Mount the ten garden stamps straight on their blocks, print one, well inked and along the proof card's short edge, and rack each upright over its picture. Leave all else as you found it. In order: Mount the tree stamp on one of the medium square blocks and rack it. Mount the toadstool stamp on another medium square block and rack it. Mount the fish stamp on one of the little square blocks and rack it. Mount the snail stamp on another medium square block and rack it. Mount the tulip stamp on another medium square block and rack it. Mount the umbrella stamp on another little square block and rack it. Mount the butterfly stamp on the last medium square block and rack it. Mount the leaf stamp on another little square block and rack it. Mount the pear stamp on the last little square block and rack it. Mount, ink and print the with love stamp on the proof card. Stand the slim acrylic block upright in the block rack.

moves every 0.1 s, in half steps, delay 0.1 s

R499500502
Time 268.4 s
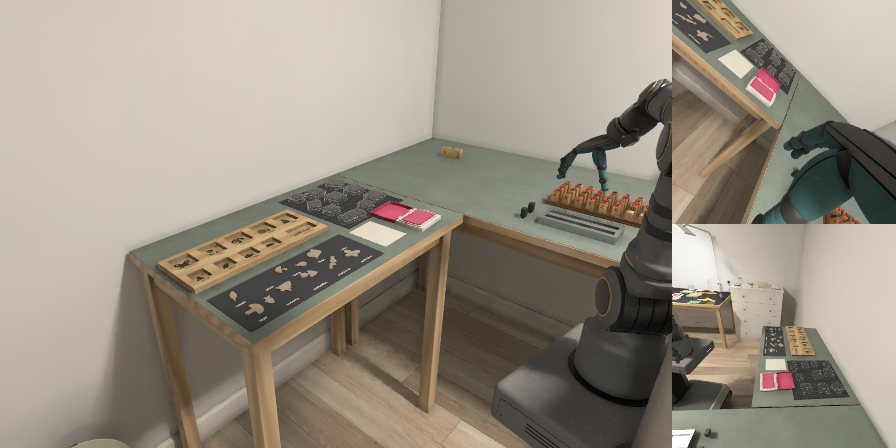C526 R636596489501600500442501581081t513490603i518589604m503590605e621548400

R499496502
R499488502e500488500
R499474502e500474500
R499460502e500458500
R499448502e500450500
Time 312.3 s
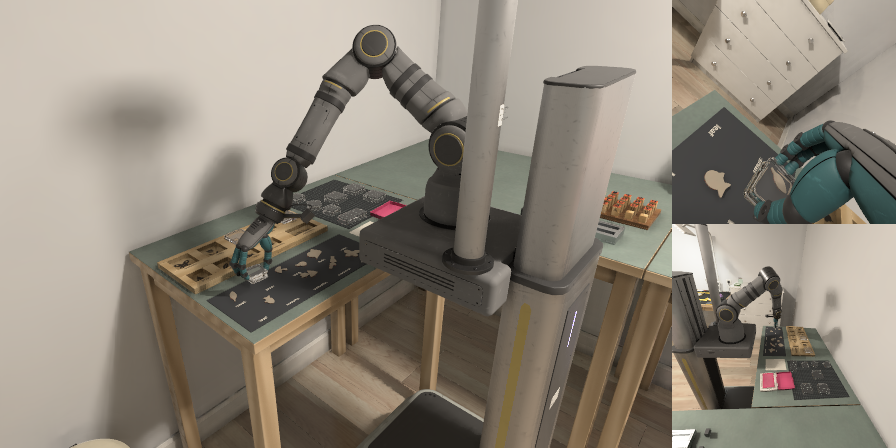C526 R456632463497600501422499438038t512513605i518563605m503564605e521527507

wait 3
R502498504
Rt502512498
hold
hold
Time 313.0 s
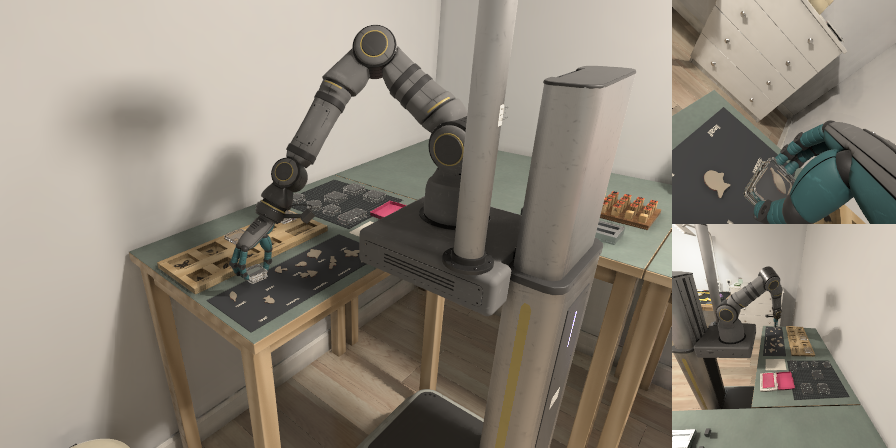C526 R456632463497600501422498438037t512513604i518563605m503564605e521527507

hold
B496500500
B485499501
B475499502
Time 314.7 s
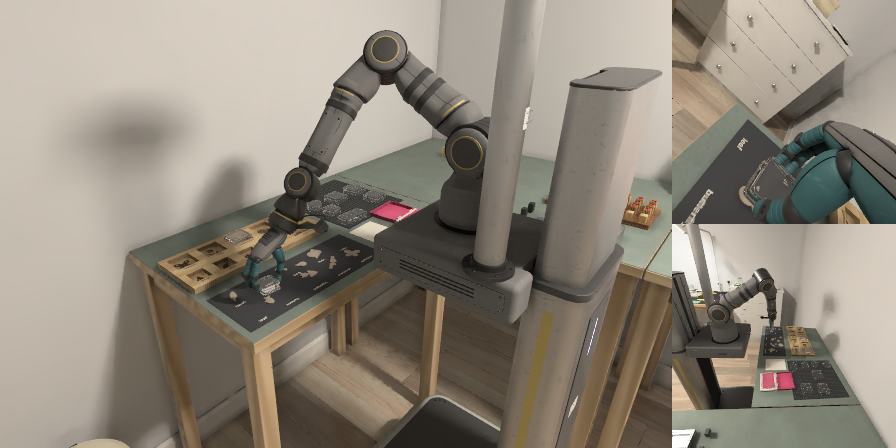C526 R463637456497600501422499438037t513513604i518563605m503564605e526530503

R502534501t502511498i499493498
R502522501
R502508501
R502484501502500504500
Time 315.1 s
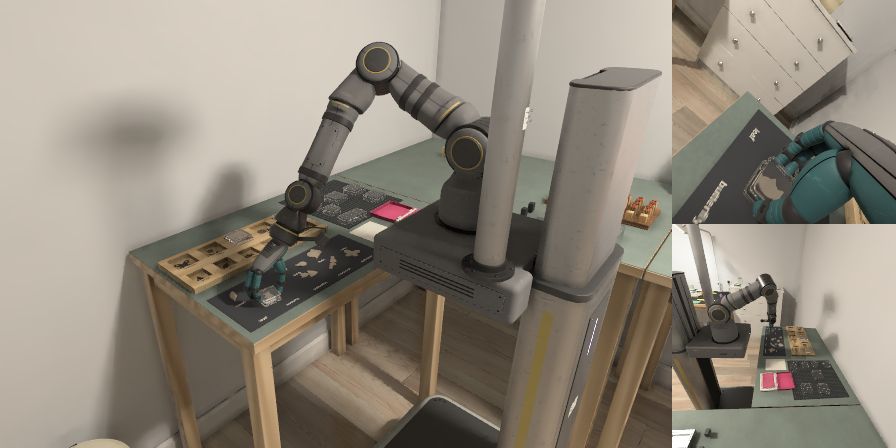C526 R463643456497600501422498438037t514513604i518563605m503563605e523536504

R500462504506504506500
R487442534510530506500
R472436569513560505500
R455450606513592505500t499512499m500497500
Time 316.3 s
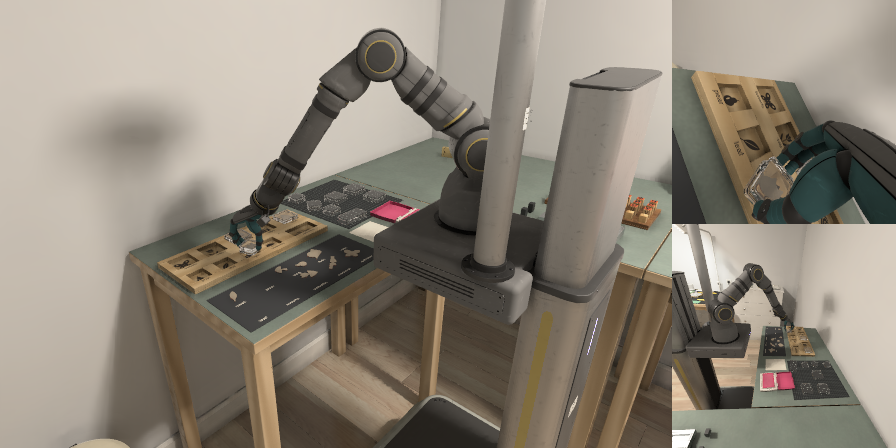C526 R446633494505599514411498546038t513513605i518563605m503564606e520526477

R488536544500540500500
R496530523
R499518509
hold
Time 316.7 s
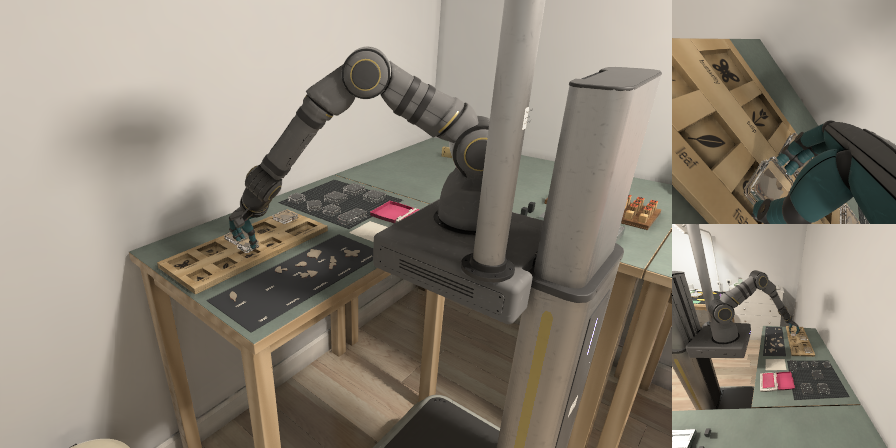C526 R443638503509599512428499569038t513513605i518563605m503564606e514534480

hold
hold
R500504500501500498500
R500508500503500495500
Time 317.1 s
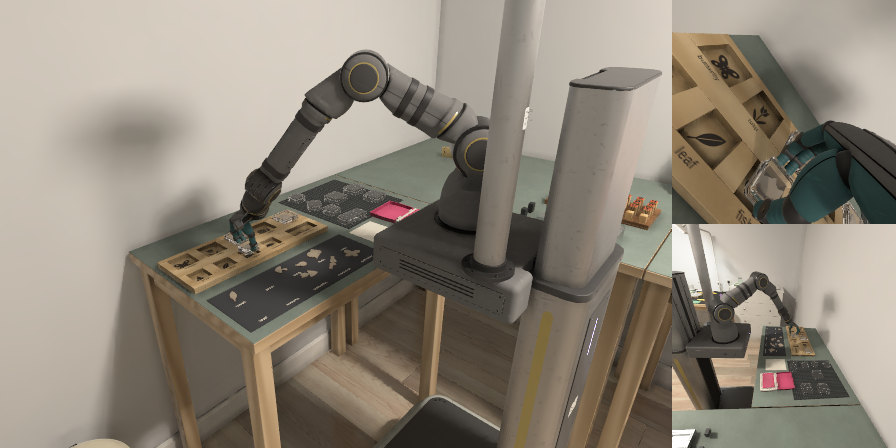C526 R442639504509599512428498570038t513513605i518563605m503564606e514535479

R498512496
R498514496501500498500
R500512500492500507500
R504510505484500516500
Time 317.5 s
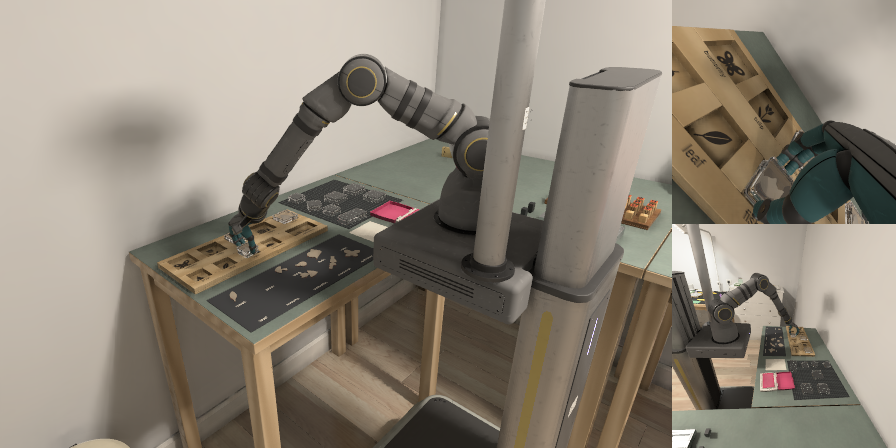C526 R442641503511599513428499570038t513513605i518563605m503564606e513536479

R506506506
R505504503490500510500
Ri500493499m500495498
hold
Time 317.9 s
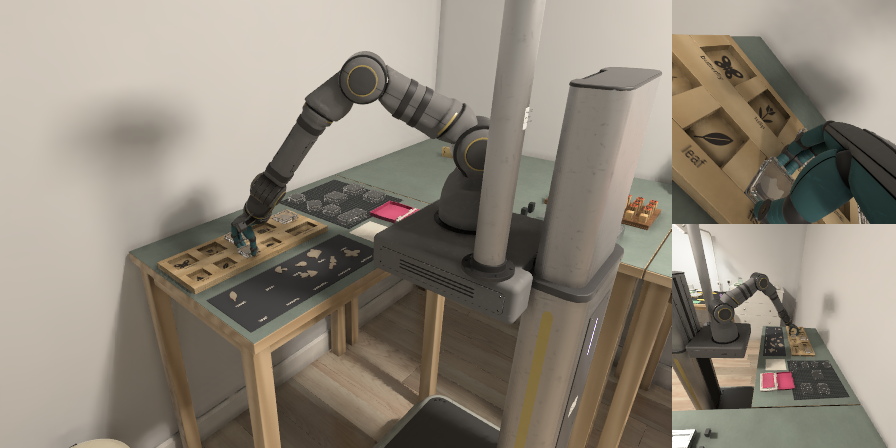C526 R442642503504600506429499570037t512513605i518563605m503564606e513535480

hold
hold
Rt501506500i500496500m500498500
Rt500499500i499500500m500500501
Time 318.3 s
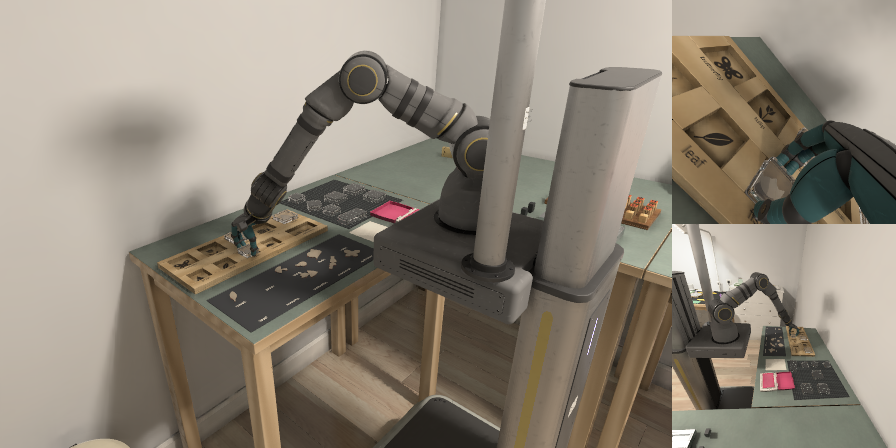C526 R442642503504600505429499570038t512513605i518564605m503564605e513535480

Ri500501500m500501500
Rt500498500i500501500m500501500
Rt500498500i500502500m500502499
Rt500497500i500503500m500503500
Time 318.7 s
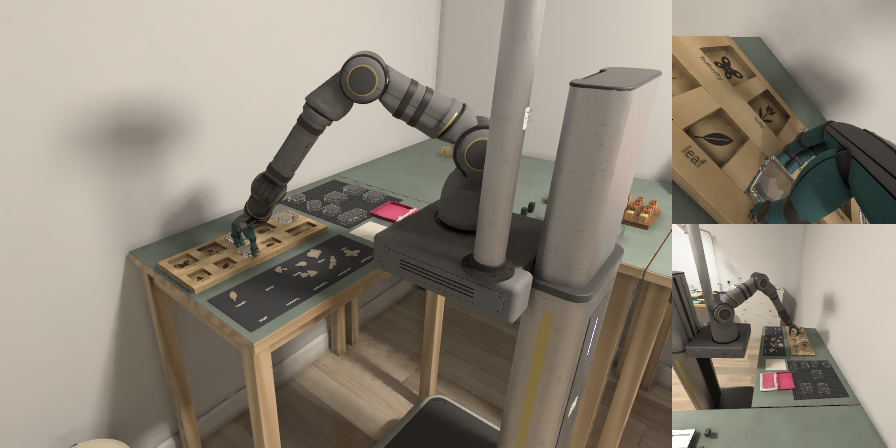C526 R442642503504600505429499570040t512512605i518565605m503565605e513535480

Rt500490500i500509500m500508500
Rt500485499i500511500m500511500
Rt501485499
Rt501488499
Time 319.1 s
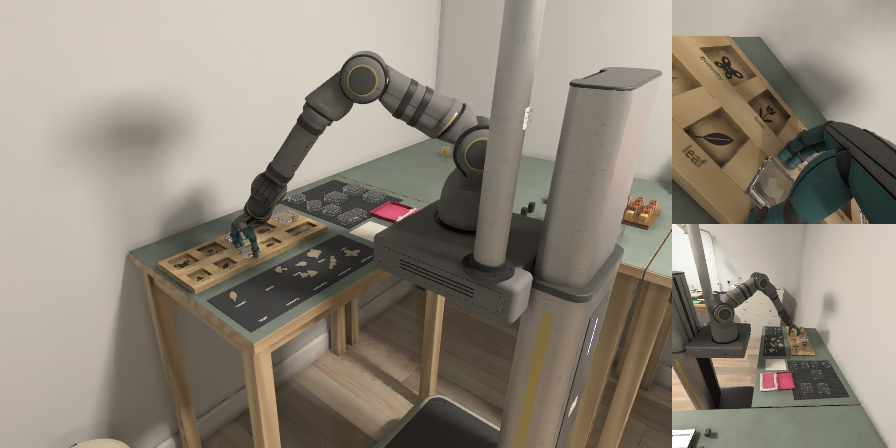C526 R442642503504600505429499570059t512503605i518575605m503574605e513535480

Rt501496500
R501498503t500503500
R503488506
R506472510499500502500t500505500
R522460534498498503500
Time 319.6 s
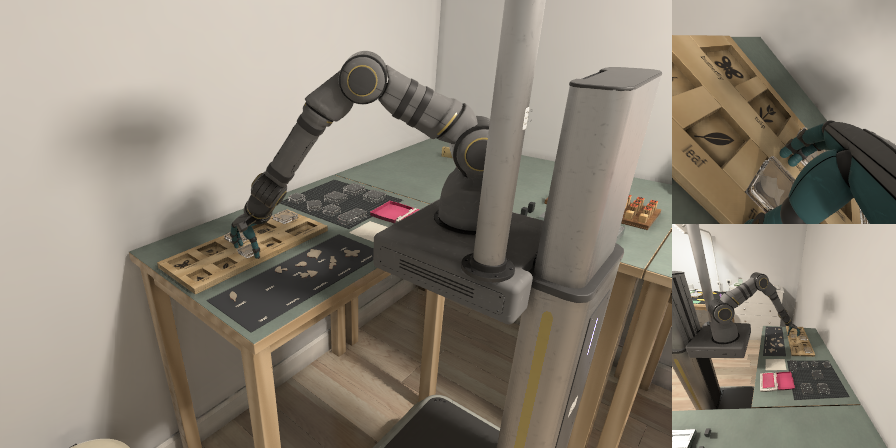C526 R442642503504600505429499570066t513499604i518577605m503577605e513535480

R549460572
R573468614498496503500
R591480643496496502500
R602492656
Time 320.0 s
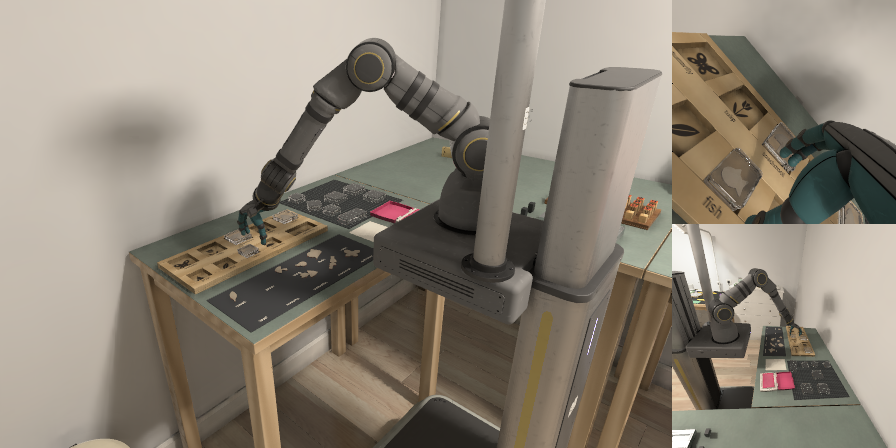C526 R450635515501600505427498569064t513501604i518577605m503577605e520528484

R609498660497496501500
R609498662
R605494662500496500500
R600492662500496500500
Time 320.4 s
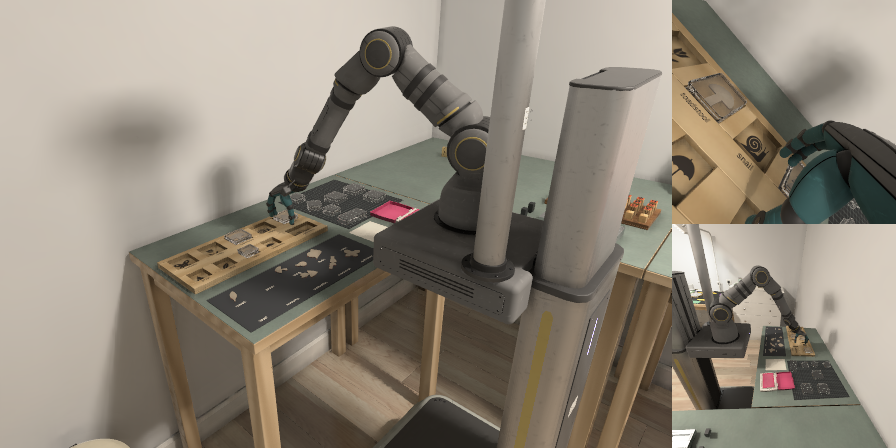C526 R464635537501600503426498568064t513501604i518577605m503577605e527525498

R599494661500496500500
R600496662500496500500
R601496660500496500500
R600500655500496500500
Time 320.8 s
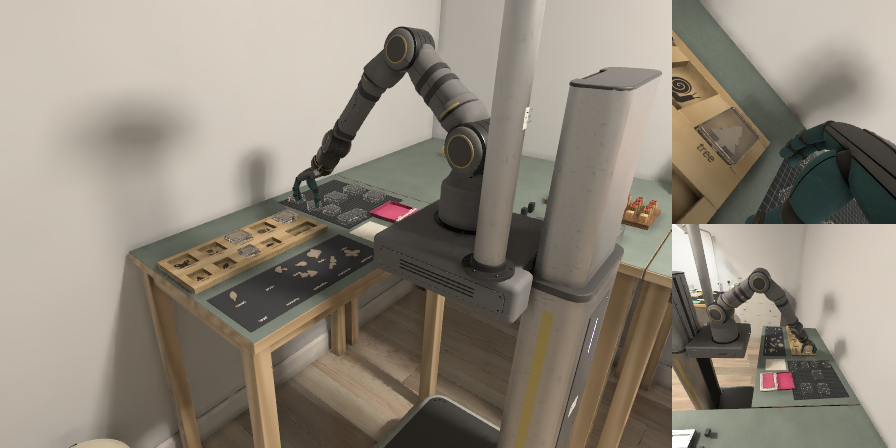C526 R480634563501600503425499566064t513501604i518577605m503577605e542528515

R594506645500496500500
R577514618
R553522584
R530524548
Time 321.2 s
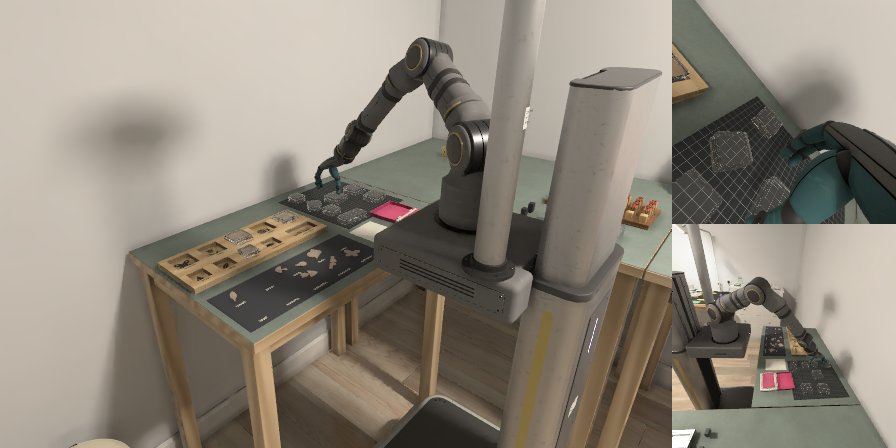C526 R495635586501600503423499564064t513501604i518577605m503577605e554535527

R515516522
hold
hold
hold
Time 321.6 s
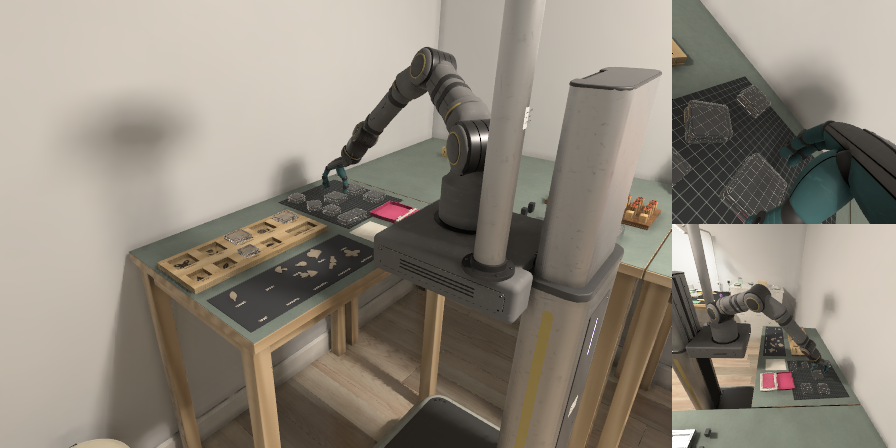C526 R499638592501600503423499564064t513501604i518577605m503577605e556540530

hold
hold
R498500499
R499500497
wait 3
R497510501
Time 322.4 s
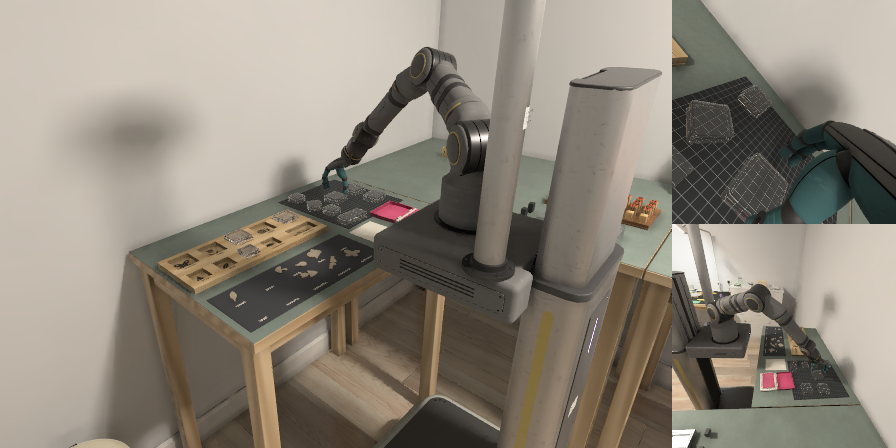C526 R499638592501600503423499564064t513501604i518577605m503577605e557540530

R495520501
R495528501
R497528501
R498524499
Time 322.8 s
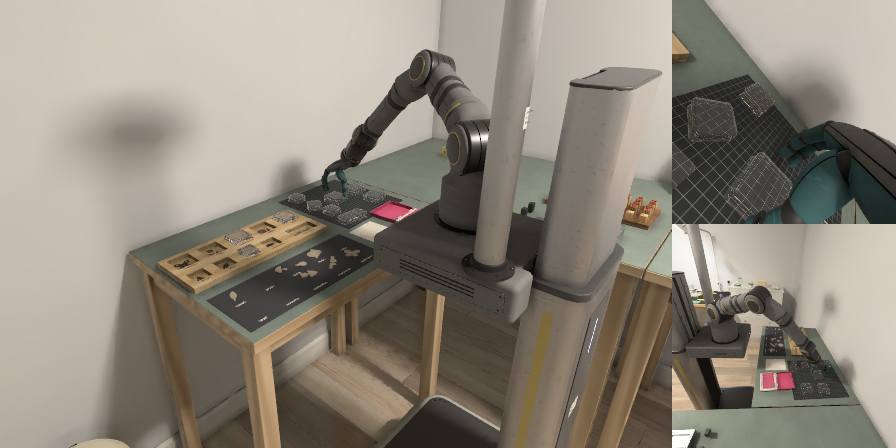C526 R499640592501600503423499564064t513501604i518577605m503577605e556542531

R497516501
hold
hold
hold
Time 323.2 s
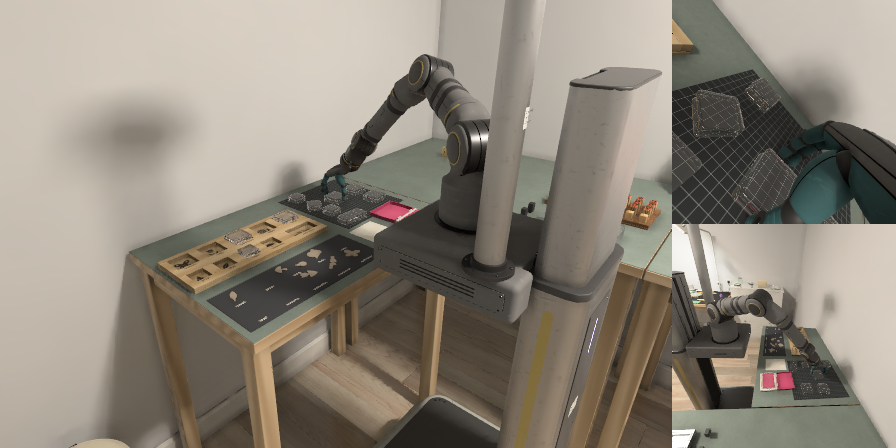C526 R498644592501600503423499564064t513501604i518577605m503577605e556544532

hold
R502500501t499507500i500494500m500495500
hold
Rm500495500
Rt500501500i500495500m500495500
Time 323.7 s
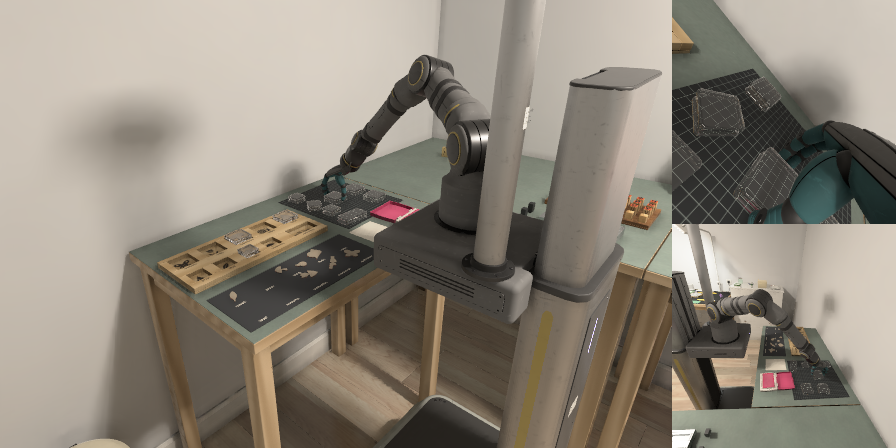C526 R498644592501600503423499564055t513506604i517573605m503573605e556544532

Rt500499500i500499500m500495500
Rt500503500i500498500m501500500
Rt500509500i500497500m501500500
Rt501514500i500494500m500499500
Rt501514500i500493500m500497500
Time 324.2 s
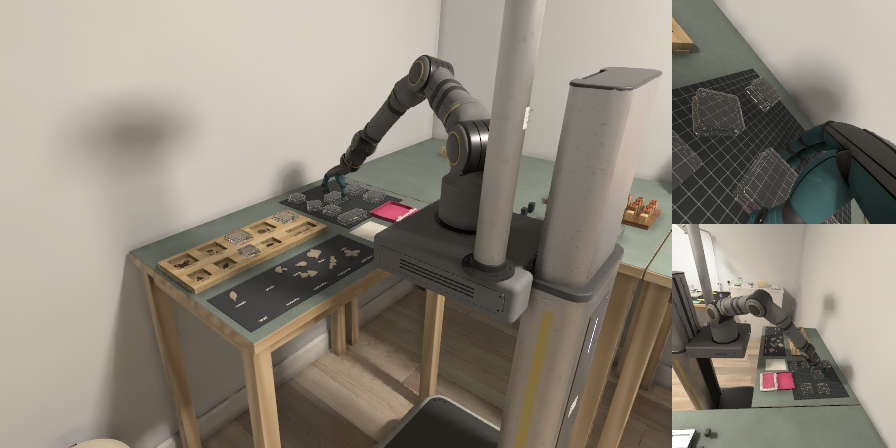C526 R498644592501600503423499564053t512506604i518571605m504572605e556544532

R500496500i500492500m500496500
R500480500m500495499
R499460490500498500500
R493440457500494500500
R486432413500488500500
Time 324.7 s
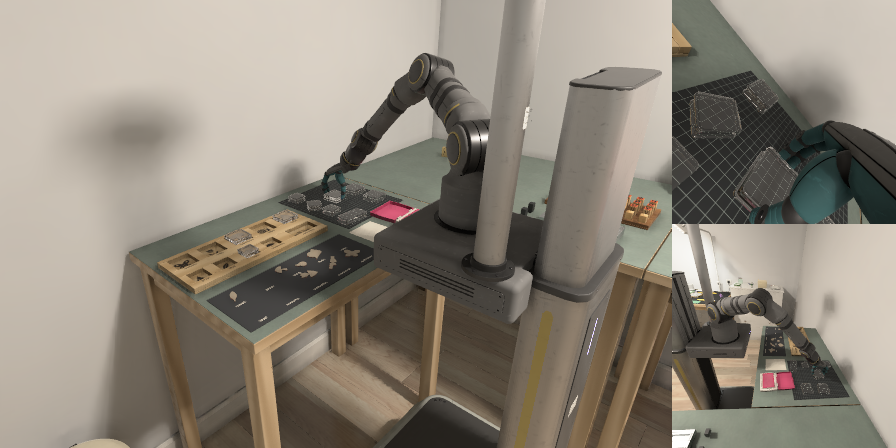C526 R498642592501600503423499564052t513507605i518571605m504572605e556542531

R478448370500482500500
R474470337500478500500
R471488319500476500500
R468494311498476499500
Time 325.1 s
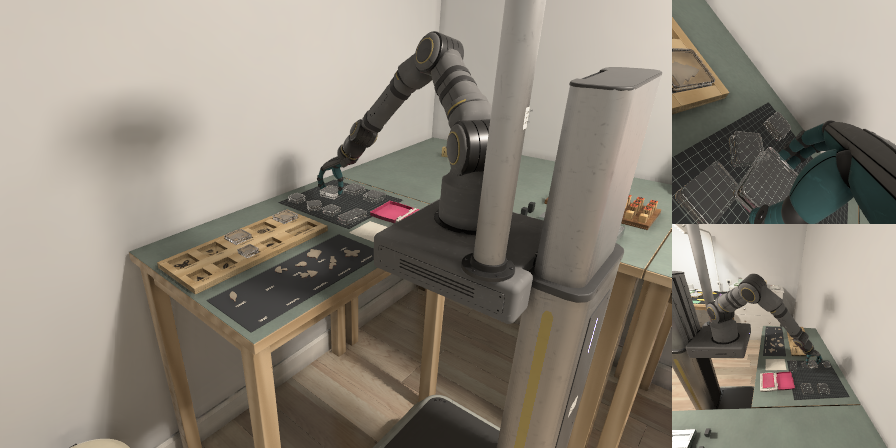C526 R495633575500600504418498558051t513507605i518571605m504572605e559530524

R469498309498476499500e504462465
R469500309498476499500e495470469
R473502311498476499500e486476471
R472502313498474499500e471478470
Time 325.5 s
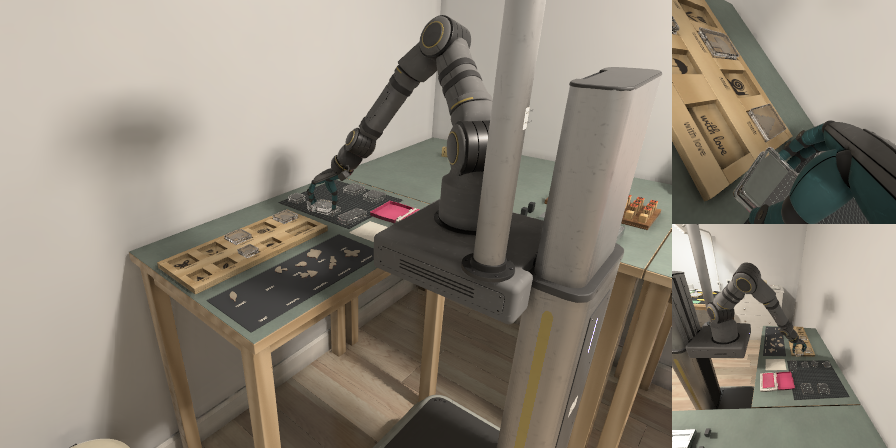C526 R490632545500600504412498547051t513507605i518571605m504572605e560523518

R473500323498476499500
R474500337500478500500
R481500373500484500500
R487500411499488502500
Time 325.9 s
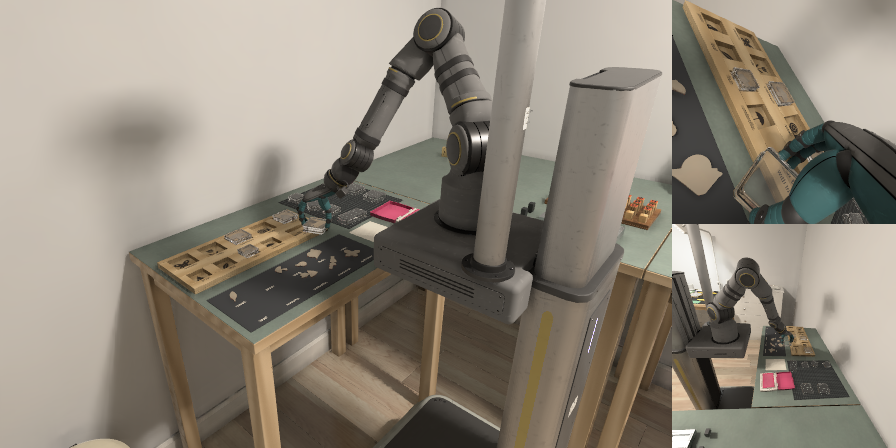C526 R486633516500600504406499534051t513507605i518571605m504572605e554520513

R493500452
hold
R499500495498498499500
hold
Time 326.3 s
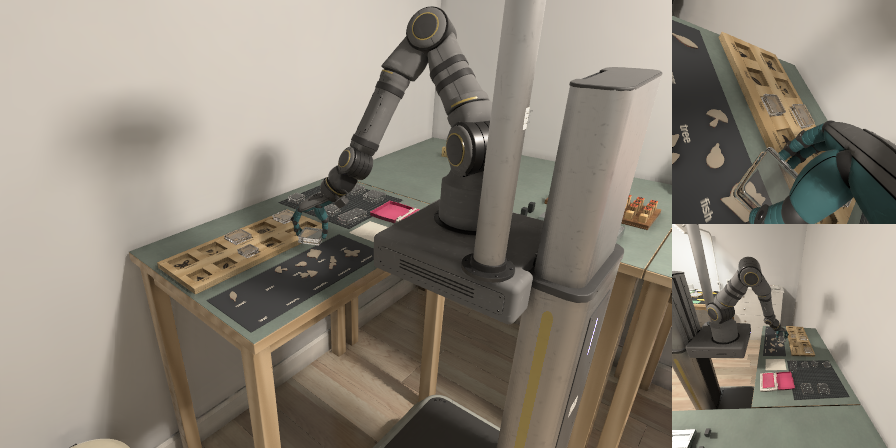C526 R484633505499600504404498530051t513507605i518571605m504572605e551519511

hold
hold
R503516502
R505534503
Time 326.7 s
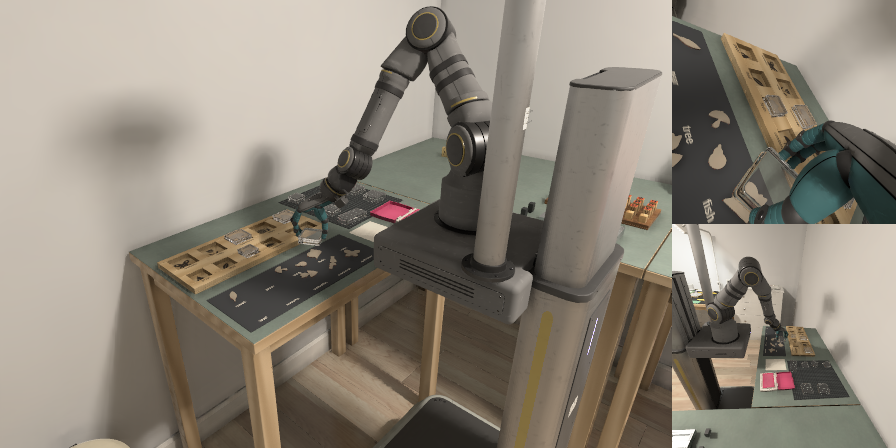C526 R484633504499600503404499529051t513507605i518571605m504572605e550519511

R506548501
R503550502
R503544499500502500500
R501534498
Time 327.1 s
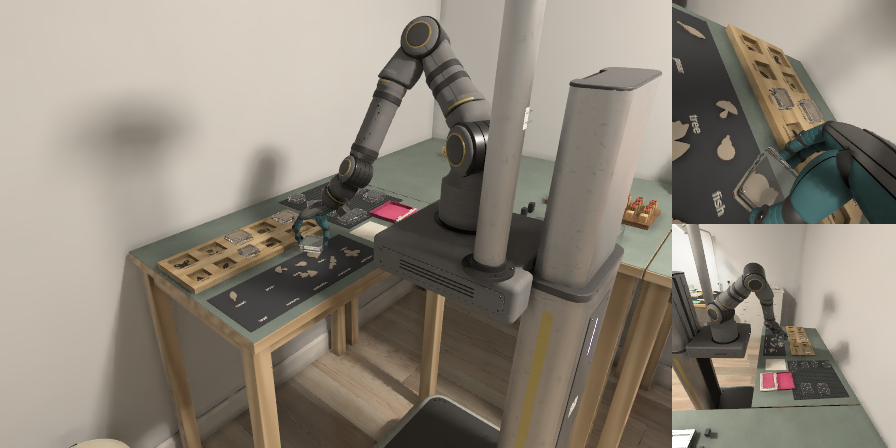C526 R484639505500600503404499529051t513507605i518571605m504572605e548525516

R500520500
R501506503
R502488501503500499500e504492493
R498470503505502499500e504472477
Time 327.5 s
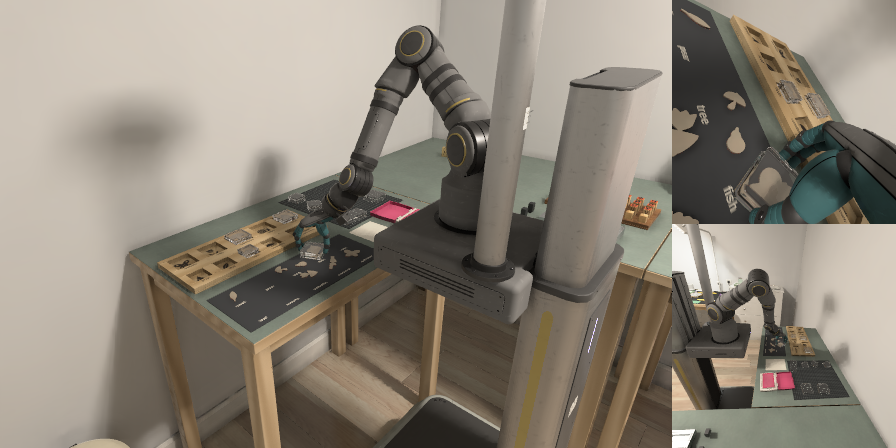C526 R484643504499600503405499530051t513507605i518571605m504572605e546529519

R478448522509508496500e498452451
R452432544511516497500
R421444570511528497500
R396464588509538496500e441498454
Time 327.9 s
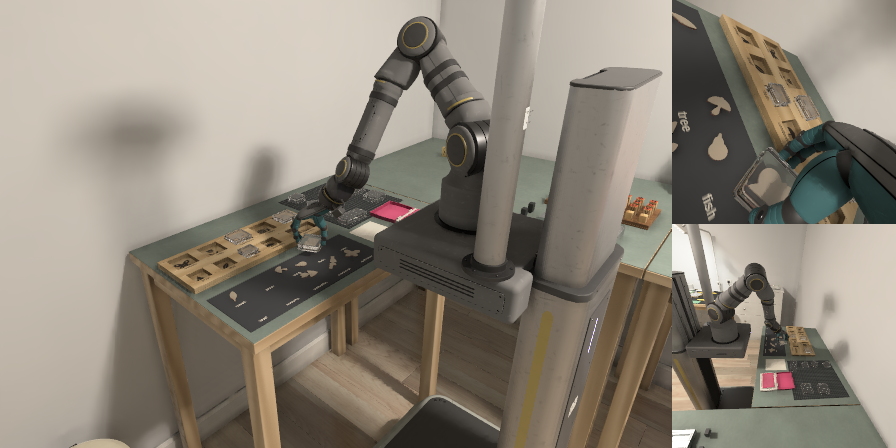C526 R482637507501600507406499533051t513507605i518571605m504572605e546523513

R379484601506544497500
R372494609504544498500
R375500608502542501500
R385508602502540501500
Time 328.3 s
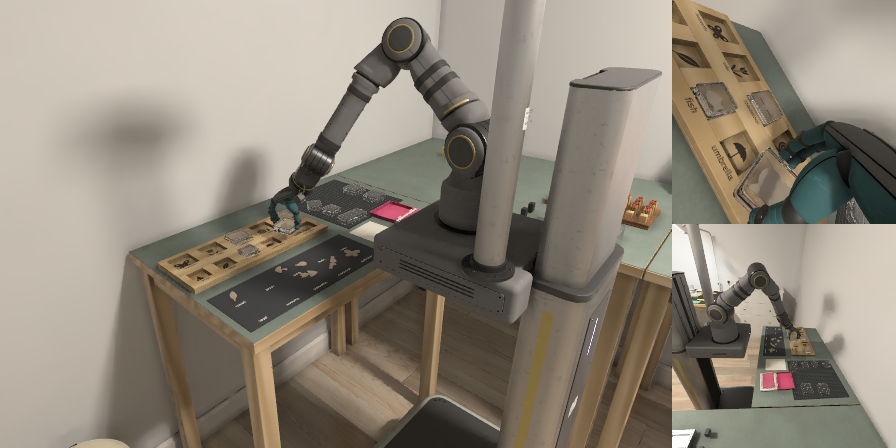C526 R464633522505599510415499553051t513507605i518571605m504572605e536525507

R415520580502532501500
R443530555502522501500
R472532532502512501500
R488528516
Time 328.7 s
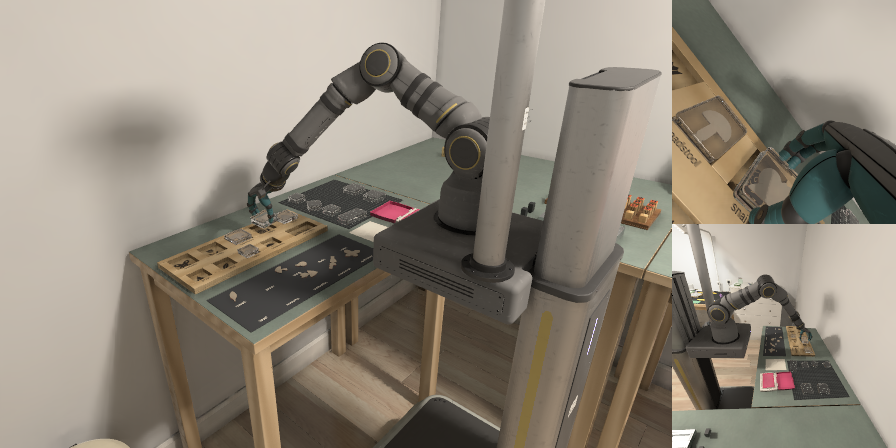C526 R448635536507599509427499568051t513507605i518571605m504572605e526537509

R496518507
hold
hold
R502500501
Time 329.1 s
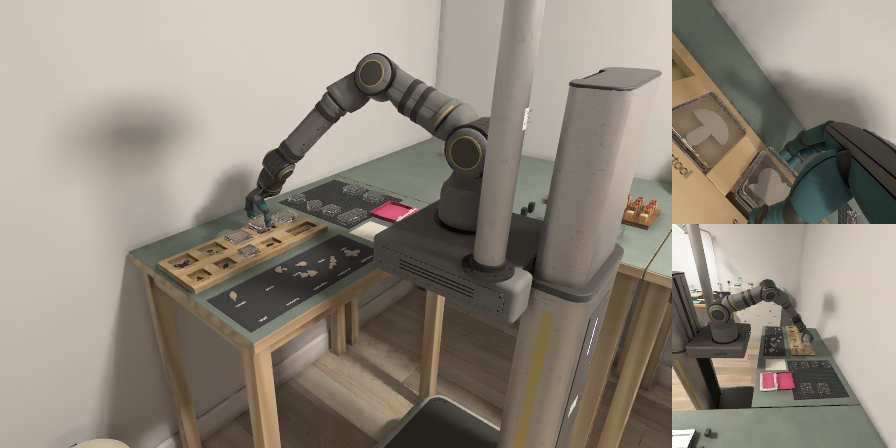C526 R446639538507599510428498570051t513507605i518571605m504572605e523540509

Rm500497500
hold
hold
hold
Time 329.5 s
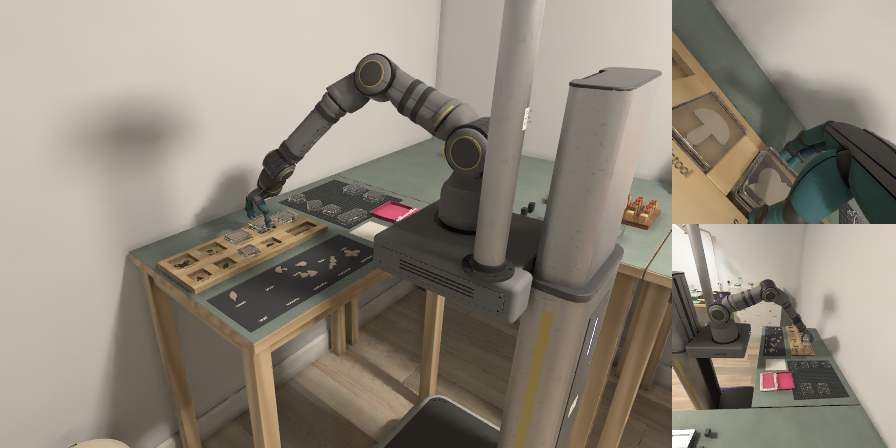C526 R446639538507599510428498570052t513507605i518571605m504572605e523541509

hold
R503498502
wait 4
R501502503
R501506503498502499500
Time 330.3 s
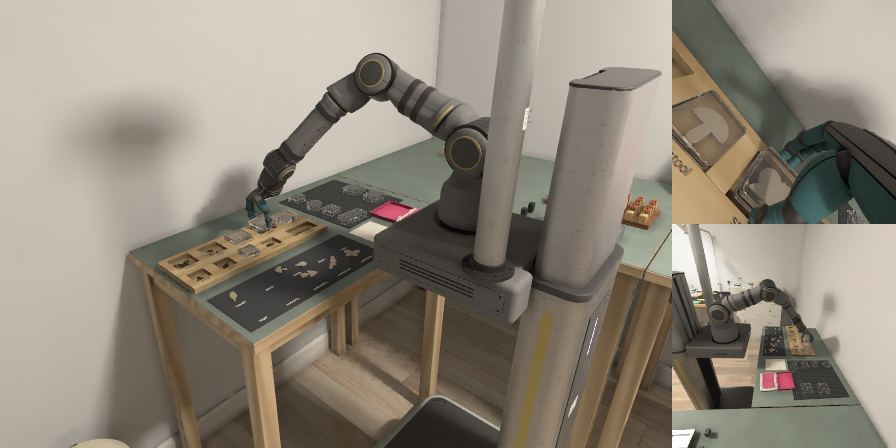C526 R447639538507599510428498570052t513507605i518571605m504572605e523540509

R500510500
R498512499497502501500
R500512500493500508500
R504512505488500514500
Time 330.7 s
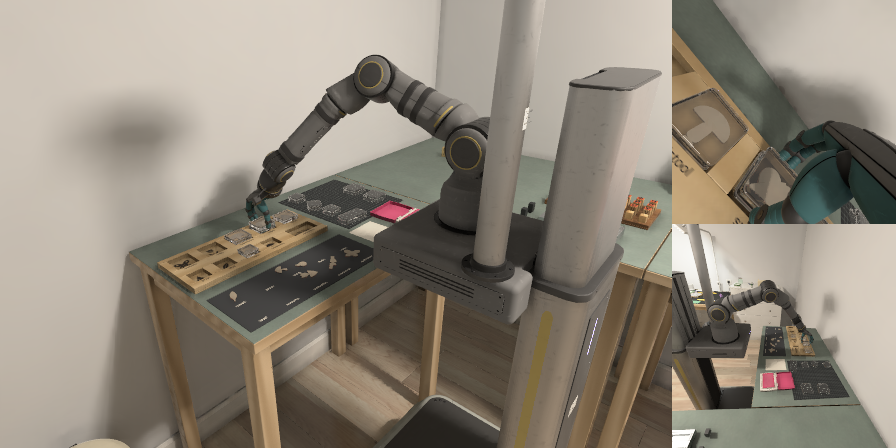C526 R447640538507599509429499570052t513507605i518571605m504572605e523541510

R506508506488500514500
R504504505491500508500
hold
hold
